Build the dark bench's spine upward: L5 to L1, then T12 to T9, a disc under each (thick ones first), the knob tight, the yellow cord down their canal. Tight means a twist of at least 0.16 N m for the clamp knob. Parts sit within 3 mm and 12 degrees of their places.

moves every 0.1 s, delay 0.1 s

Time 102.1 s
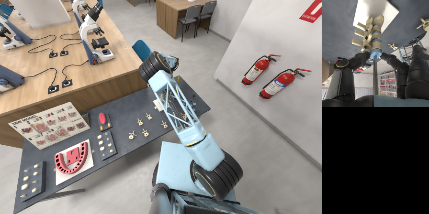C558 R506702420473586457583498444028t500473676i530607671m500524678r470595677e494586353

hold
Rm500501500
Rt500499500
Rt500497500m500503500
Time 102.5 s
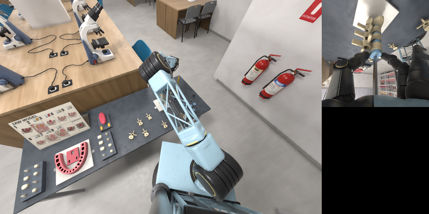C558 R506702420473586457583498444031t500471676i530607671m500526678r470595677e494586353

Rt500493500i500506496m500507500r500510495
Rt500490500i500510493m500511500r500517491
Ri500513490r500523486
Ri500510492r500519487
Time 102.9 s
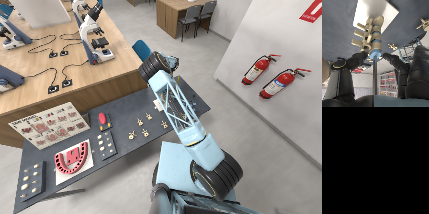C558 R506702420473586457583498444050t500462676i530617664m500536678r470614666e494586353

Ri500508493r500511492
R500499500i500505496m500501500r500506494
R503495504t500496500i500505496m500504500r500504496
R506490508i500504496
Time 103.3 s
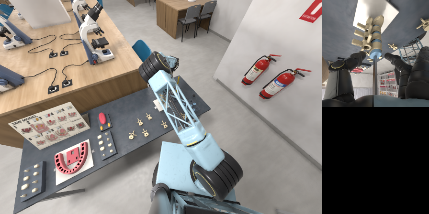C558 R507701421473586457583498444054t500461676i530622660m500538678r470622659e494586353

R507480512501500499500m500503500e504495500
R507469514504501497500i500503497e499487493
R511459509508500494500i500503497r500501499e493475483
R518456502510499491500
